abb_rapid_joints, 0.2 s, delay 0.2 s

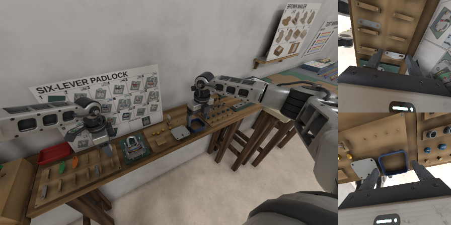R joints 66 58 -74 86 -102 85 -157, 476 -355 55, 0 0 -100, 6 -100 0, 91. L joints 89 12 -114 68 -81 67 -32, 517 62 30, 0 0 -100, 100 6 0, 64. Torso joints 404. Base. Camera 117 -36 487, 70 -32 -64, -42 -91 0
T_ROB_R: MoveAbsJ [66.3,58.4,-74.1,86.2,-102.1,84.6,-156.7], vmax, fine, tool0;
T_ROB_R: g_MoveTo 91.2;
T_ROB_L: MoveAbsJ [89.4,12.4,-114.0,68.4,-81.2,67.2,-32.0], vmax, fine, tool0;
T_ROB_L: g_MoveTo 63.6;
Set_torso [404.3];
Set_base [0.0,0.0,0.0];

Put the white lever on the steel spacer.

T_ROB_L: MoveAbsJ [89.1,12.3,-114.1,68.1,-81.4,66.8,-32.1], vmax, fine, tool0;
